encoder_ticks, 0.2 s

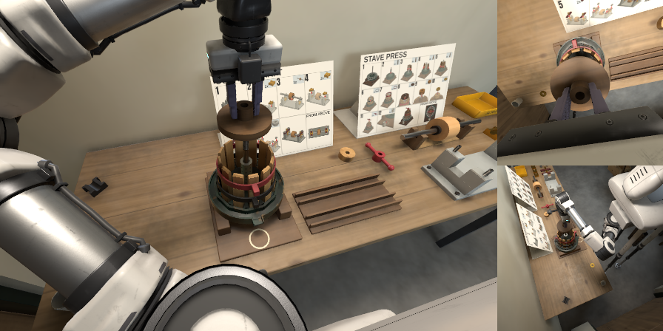R joints -50 118 60 112 53 103 -74, 585 -106 1175, 1 0 -100, 0 -100 0, 33. Torso joints 630. Base. Camera 245 -21 1417, 63 -17 -76, -26 -96 0
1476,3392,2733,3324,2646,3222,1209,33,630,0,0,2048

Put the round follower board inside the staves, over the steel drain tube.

1474,3380,2748,3348,2657,3201,1201,23,630,0,0,2048
